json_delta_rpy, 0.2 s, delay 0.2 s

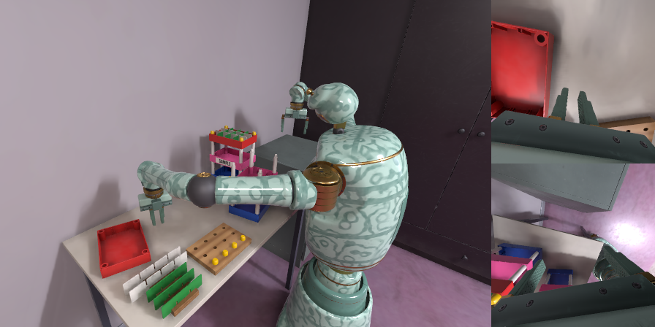R 398 -384 302, 0 0 -100, -94 -34 0, 110. L 646 360 75, 0 1 -100, -52 -85 -1, 20. Base. Camera -2 842 679, 45 -79 -42, -86 -51 4

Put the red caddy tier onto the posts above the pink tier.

{"base": {"forward": 15.2, "left": 5.2, "turn_left": 1.1}}
